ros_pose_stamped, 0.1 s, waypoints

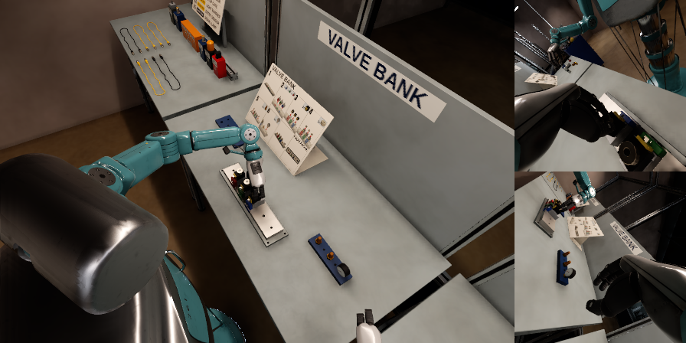R 480 -260 172, 50 18 -85, 45 78 44, 30, tips 15 24 125, 24 69 125, 6 69 125. L 462 271 105, -1 -5 -100, 17 98 -5, 14, tips 22 -32 124, 24 -64 126, 5 -59 125. Base. Camera 182 -229 977, 30 53 -79, 87 -49 0
right_pose: {position: {x: 0.4805, y: -0.2598, z: 0.1724}, orientation: {x: 0.285, y: 0.917, z: 0.169, w: 0.221}}
right_gripper: {position: 0.0298}
right_thumb: {thumb_x: 0.0151, thumb_y: 0.0242, thumb_z: 0.1248}
right_index: {index_x: 0.0238, index_y: 0.0691, index_z: 0.1254}
right_middle: {middle_x: 0.0064, middle_y: 0.0691, middle_z: 0.1253}
left_pose: {position: {x: 0.4617, y: 0.2714, z: 0.1054}, orientation: {x: -0.086, y: -0.996, z: 0.023, w: 0.001}}
left_gripper: {position: 0.0137}
left_thumb: {thumb_x: 0.0219, thumb_y: -0.0324, thumb_z: 0.1240}
left_index: {index_x: 0.0238, index_y: -0.0636, index_z: 0.1257}
left_middle: {middle_x: 0.0048, middle_y: -0.0586, middle_z: 0.1247}
base: {forward: 0.0000, left: 0.0000, turn_left: 0.000}

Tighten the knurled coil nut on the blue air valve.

right_pose: {position: {x: 0.4807, y: -0.2599, z: 0.1722}, orientation: {x: 0.288, y: 0.918, z: 0.167, w: 0.216}}
right_gripper: {position: 0.0309}
right_thumb: {thumb_x: 0.0147, thumb_y: 0.0240, thumb_z: 0.1244}
right_index: {index_x: 0.0235, index_y: 0.0694, index_z: 0.1256}
left_pose: {position: {x: 0.4603, y: 0.2710, z: 0.1054}, orientation: {x: -0.064, y: -0.998, z: 0.023, w: 0.001}}
left_gripper: {position: 0.0013}
left_thumb: {thumb_x: 0.0194, thumb_y: -0.0403, thumb_z: 0.1221}
left_index: {index_x: 0.0227, index_y: -0.0586, index_z: 0.1247}
left_middle: {middle_x: 0.0047, middle_y: -0.0557, middle_z: 0.1237}
base: {forward: -0.0001, left: 0.0001, turn_left: 0.000}
